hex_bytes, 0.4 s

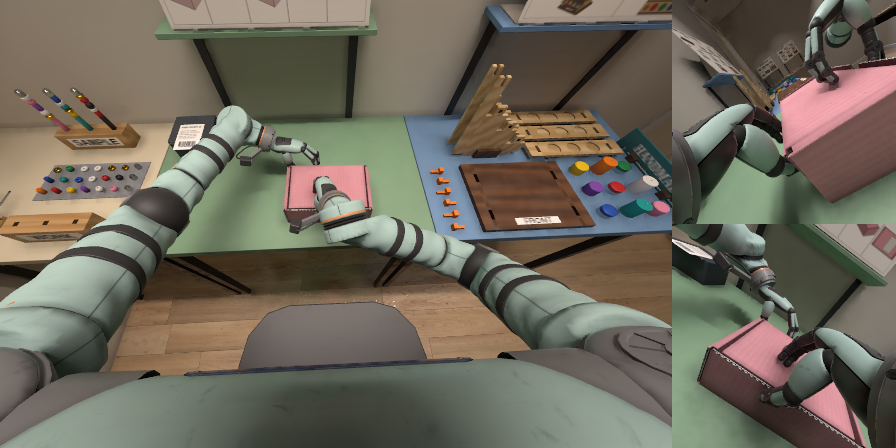R -44 469 304, -27 93 23, -1 -24 97, 43, tips 13 6 104, 17 63 105, 4 61 104. L -77 499 425, 42 89 -19, -91 41 -10, 33, tips 12 -16 104, 18 -62 106, 3 -62 105. Base. Camera 545, 1 89 45, 100 -1 0

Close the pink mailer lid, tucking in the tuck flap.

8007FC7FC800800800FFF8128A27CA80178B7E77F878D7F18017FC80180080080097C80D800800800800800800800800800800800
